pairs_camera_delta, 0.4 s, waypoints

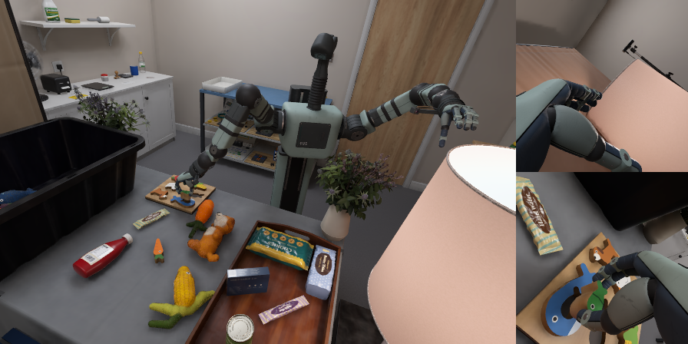R -311 88 1138, -9 85 51, -94 -25 24, 35, tips 12 15 104, 20 63 105, 6 62 105, -8 36 47. L 498 -94 684, -32 90 -29, 15 35 93, 81, tips 13 10 103, 18 -89 104, 3 -89 105, -11 -90 102. Base. Camera 758, 9 -86 -51

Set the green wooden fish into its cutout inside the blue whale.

R: position x=-1 y=+7 z=+0 rotation rx=-0.1 ry=-0.1 rz=-0.1 grip=-15 thumb thumb_x=+2 thumb_y=+13 thumb_z=-3 index index_x=-2 index_y=-8 index_z=-1 middle middle_x=+0 middle_y=-6 middle_z=-1 ring ring_x=+0 ring_y=-1 ring_z=+1 | L: position x=+0 y=-1 z=+0 rotation rx=+0.2 ry=+0.0 rz=-0.1 | base forward=+0 left=+1 turn_left=+0.0
